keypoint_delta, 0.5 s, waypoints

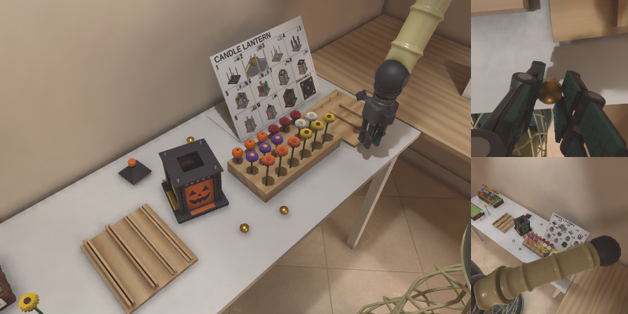R 418 798 832, 0 100 0, 94 0 35, 22. Base. Camera 878, 0 73 69, 100 0 0

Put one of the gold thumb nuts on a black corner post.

R352388442512500495484501506 B500500500
